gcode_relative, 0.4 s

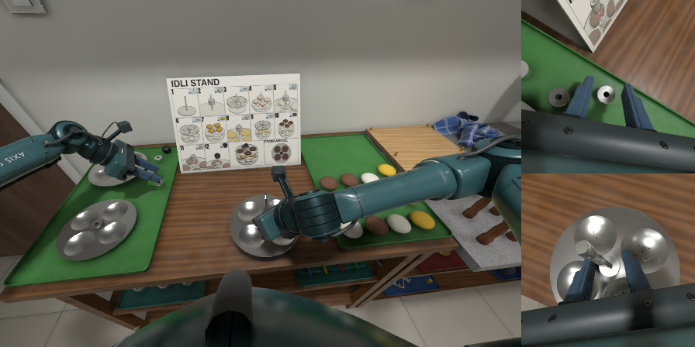R 394 -49 56, 54 30 -79, 50 -87 1, 38. L 581 264 60, 21 -58 -79, -94 -34 0, 39. Base. Camera 111 -9 478, 72 -8 -69, -11 -99 0

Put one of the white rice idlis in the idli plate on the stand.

T1 G91 G1 X-3.9 Y-2.0 Z4.0 A0.0 B0.0 C0.0 S39.2
